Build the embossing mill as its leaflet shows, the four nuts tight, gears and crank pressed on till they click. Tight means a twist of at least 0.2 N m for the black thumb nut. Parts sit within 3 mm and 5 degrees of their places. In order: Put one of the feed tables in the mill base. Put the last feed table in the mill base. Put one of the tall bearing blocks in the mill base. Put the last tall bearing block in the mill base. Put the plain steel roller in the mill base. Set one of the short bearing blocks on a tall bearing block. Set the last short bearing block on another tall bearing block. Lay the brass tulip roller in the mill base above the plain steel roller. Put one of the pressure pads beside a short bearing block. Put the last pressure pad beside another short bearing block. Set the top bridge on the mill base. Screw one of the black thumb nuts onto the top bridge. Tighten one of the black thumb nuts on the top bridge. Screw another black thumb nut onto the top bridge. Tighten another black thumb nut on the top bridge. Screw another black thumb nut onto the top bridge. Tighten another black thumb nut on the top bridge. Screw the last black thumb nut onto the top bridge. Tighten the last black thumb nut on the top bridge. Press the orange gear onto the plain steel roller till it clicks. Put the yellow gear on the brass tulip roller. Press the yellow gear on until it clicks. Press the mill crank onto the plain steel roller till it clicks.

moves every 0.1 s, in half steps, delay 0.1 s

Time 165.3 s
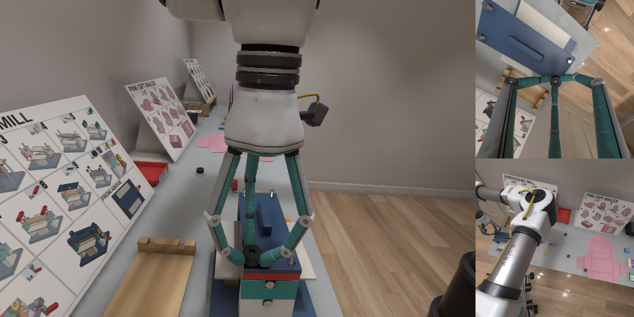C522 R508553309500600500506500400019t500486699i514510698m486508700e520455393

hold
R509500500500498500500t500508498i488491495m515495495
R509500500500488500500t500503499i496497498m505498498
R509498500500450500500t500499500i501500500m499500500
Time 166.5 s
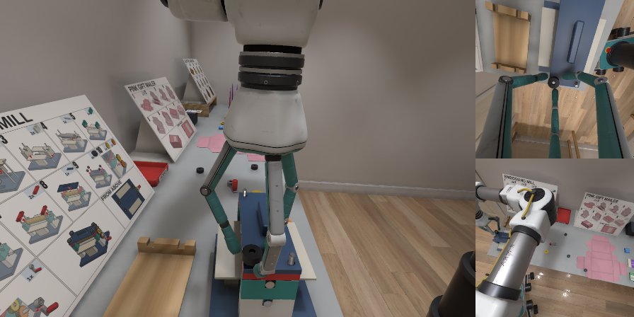C522 R509553309500600500597500477036t500476699i521513699m478514699e520454393

R502498496499348502500
R502498496499348502500e499490502
R503496499499348502500
R503496499500348500500
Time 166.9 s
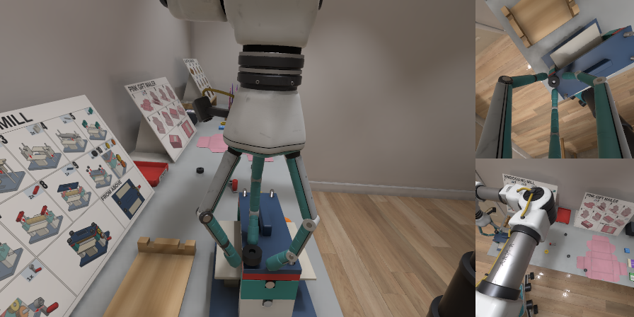C522 R509554308500600500583500556036t500476699i521513700m479513699e520453392

R503496499500350500500
R501498498500350500500
R501498498500348500500
R504498497500348500500
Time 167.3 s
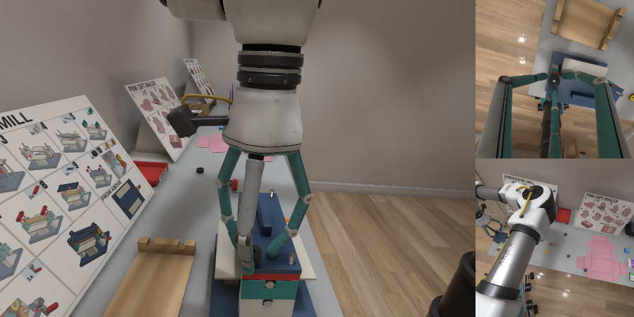C522 R509553309500600500516500599036t500476699i521513700m479512699e519452392

R504496497500348500500e499494497
R504496497499348502500
R501496498499348502500
R503498499500348500500
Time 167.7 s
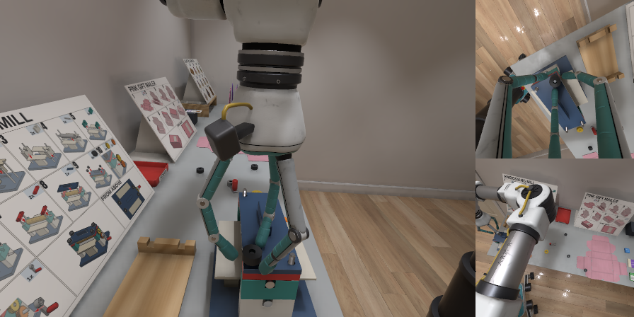C522 R509553308500600500439500579036t500476699i521513700m479512699e519452392

R502498501500350500500
R503498499500350500500
R503498499500350500500e499496497
R503498499500348500500
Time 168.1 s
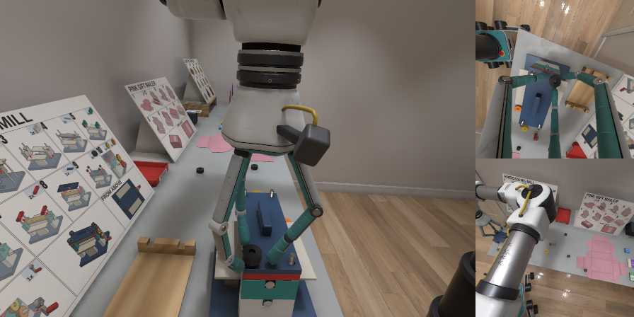C522 R509553308500600500400500509036t500476699i521513700m479512699e519452392

R501498498500348500500
R502498496500348500500
R502496496499356502500
R504496497499394502500
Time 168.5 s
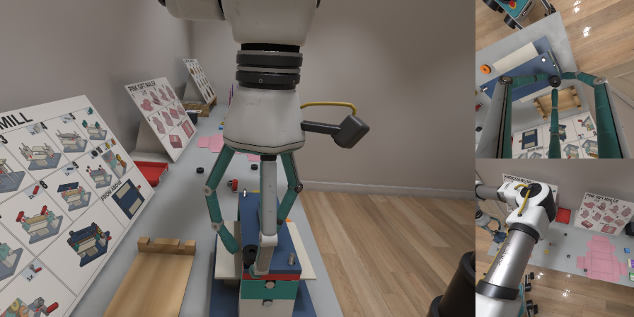C522 R508553308500600500425500433036t500476699i521513700m479512699e519451391

R503498499500438500500
R503498499
hold
hold
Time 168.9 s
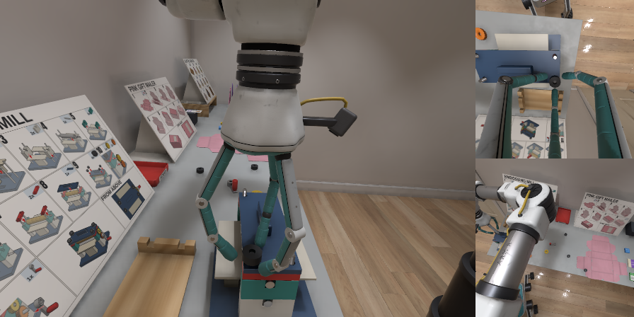C522 R508553308500600500454500411036t500476699i521513700m479512699e519451392

hold
Rt500501501i497498500m502499500
Rt500504501i495497500m504498500
Rm504498500
Rt500506500i495497500m504498500
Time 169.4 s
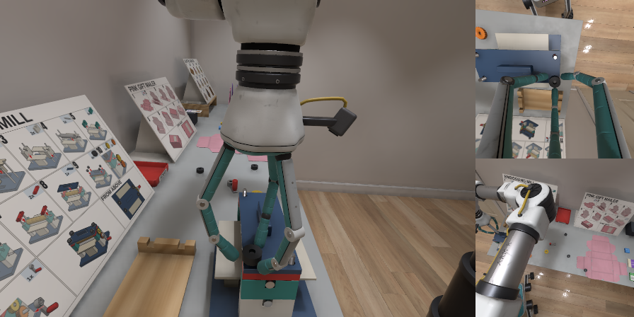C522 R509553308501600500454500411029t500479700i517510700m481511699e519451391

Rt500506500i495497500m504497500
Rt500506500i495497500m504497500
Rt500502499i498499499m501499500
Rt500510496i488493495m512494496
Rt500519492i477486489m522487490
Rt500524490i470482485m529483486
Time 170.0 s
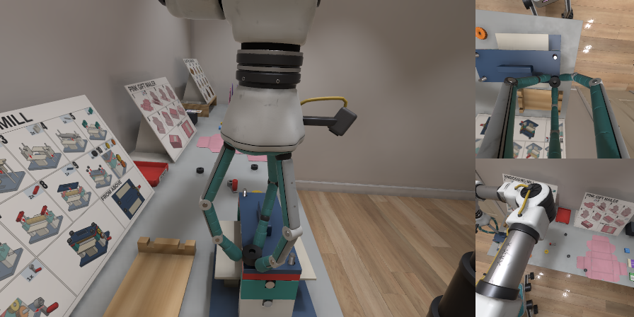C522 R509553308501600500454500411021t500484700i514509700m484509700e519451391

R503496499499508502500t500523491
R504496497499546502500m528485488
R502496496500590500500e500498500
R502496496500624500500
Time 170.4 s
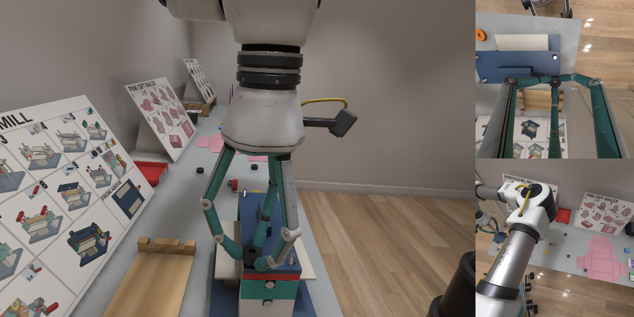C522 R509553308500600500449500414018t500485699i513508699m486508699e519451392

R502496496500642500500
R502496496500648500500
R501496498500650500500m528486488
R501496498500652500500e500502500
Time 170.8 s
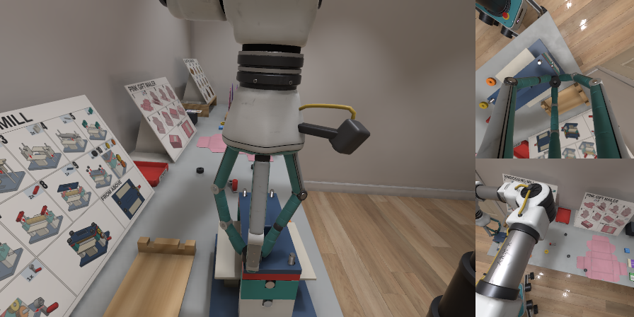C522 R509553308500600500405500467018t500485699i514508699m486508699e519451392

R501496498500652500500
R501496498500652500500
R501496498500652500500
R503496499500652500500
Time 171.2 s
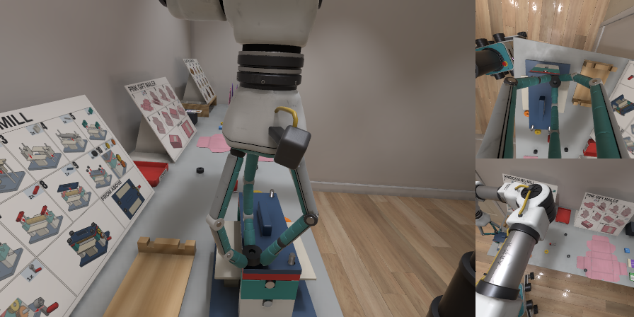C522 R509553308500600500412500547018t500485699i514508699m486508699e519452392

R502496501500652500500e501504503
R502496501500652500500
R502496501500652500500
R502496501500652500500e500502500
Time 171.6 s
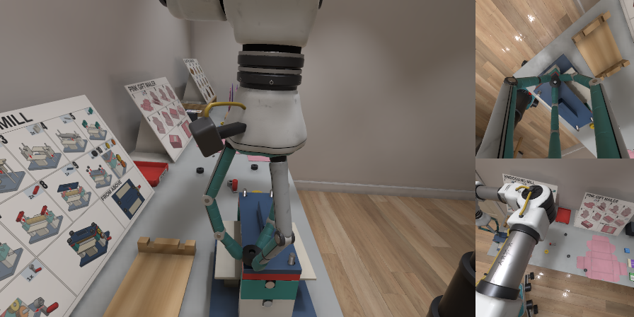C522 R509553308500600500474500597018t500485699i514508699m486508699e519452392

R502496501501652498500t500521492m528487487
R503496499501652498500
R504496500500652500500
R504496500500652500500
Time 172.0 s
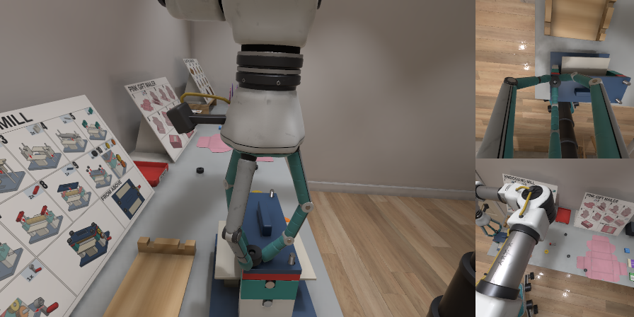C522 R508554308500600500553500585018t500485699i514508699m486509699e519453392

R504496500500652500500e501502503
R504496500500652500500
R504496500500652500500
R504496500500652500500
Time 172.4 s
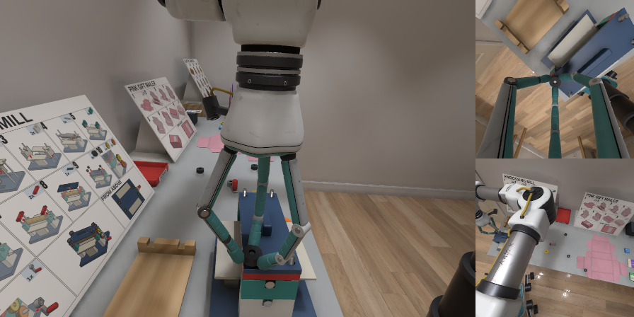C522 R508554308500600500598500518018t500485699i514507699m487509699e520453392

R504496500500652500500i469484485
R504496500500652500500e501506503
R505496498500652500500
R505496498500652500500
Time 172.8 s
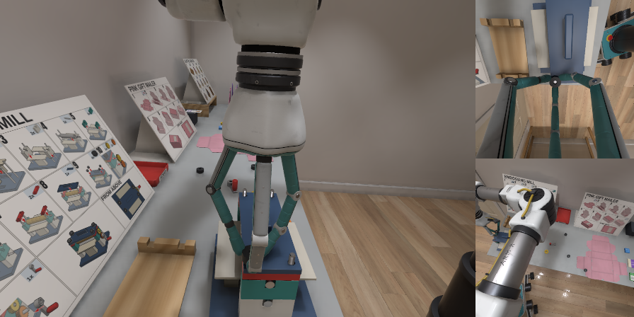C522 R508554308500600500580500440018t500485699i514508699m487509699e520454393

R505496498500644500500e501504503
R504496497500606500500
R504496497500562500500
hold
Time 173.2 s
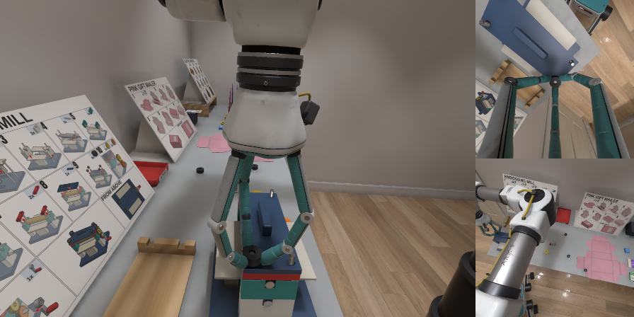C522 R508554308500600500517500401018t500485698i514508699m487509699e520455392

hold
hold
hold
Rt500516495i476488490m521489492
